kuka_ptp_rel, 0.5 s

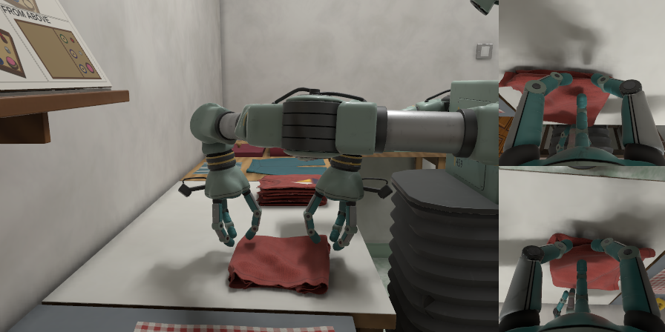R joints 79 7 -78 122 -158 139 172, 371 29 51, 17 1 -98, 42 90 8, 34, tips 0 -25 147, 22 12 146, -22 12 147. L joints 94 5 -98 57 -111 111 -42, 564 15 49, -18 -1 -98, 53 -84 -9, 34, tips 0 25 147, 22 -13 147, -21 -13 146. Torso joints 237. Base. Camera 425 864 368, 13 -97 -20, -99 -12 -2

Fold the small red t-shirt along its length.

R: PTP_REL {A1 -1.38, A2 0.27, A3 -1.07, A4 -0.64, A5 -1.09, A6 -1.35, A7 -0.09}
R: GRIP(33.6)
L: PTP_REL {A1 -1.45, A2 0.18, A3 -0.09, A4 0.70, A5 -0.36, A6 -1.48, A7 0.96}
L: GRIP(34.1)
